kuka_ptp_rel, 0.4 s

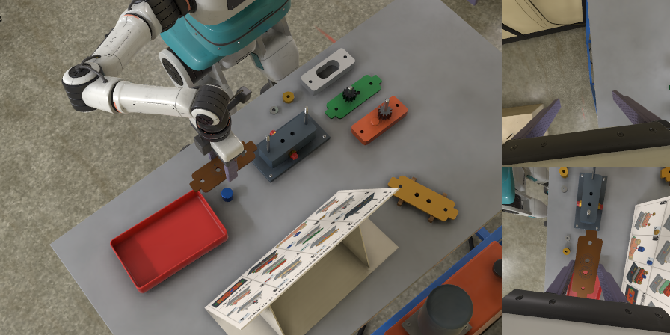R joints 129 61 -107 93 -71 106 -54, 438 -366 1085, 0 0 -100, 100 -6 0, 56. L joints -35 134 26 72 129 -86 4, 493 453 1059, 0 0 -100, 0 -100 0, 128. Torso joints 330. Base. Camera 1082 -727 2562, -36 24 -90, 65 76 -6

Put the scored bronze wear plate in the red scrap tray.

R: PTP_REL {A1 -0.87, A2 4.91, A3 0.18, A4 -8.00, A5 -5.69, A6 3.04, A7 -12.12}
R: GRIP(45.7)
L: PTP_REL {A1 0.04, A2 -0.02, A3 -0.01, A4 0.05, A5 -0.01, A6 0.00, A7 0.02}
